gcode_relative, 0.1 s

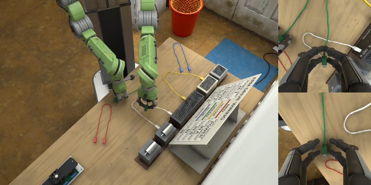R 438 -63 29, 0 -1 -100, 98 18 0, 24, tips 18 -20 146, 18 20 147, -18 20 147, -18 -20 147. L 563 57 92, 1 -1 -100, 54 84 0, 0, tips 19 3 146, 18 -7 147, -18 -13 146, -18 12 146. Base. Camera 1180 -123 1240, -51 12 -85, 27 96 -3

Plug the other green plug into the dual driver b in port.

T1 G91 G1 X-0.3 Y0.4 Z-4.6 A0.0 B0.0 C0.0 S24.3
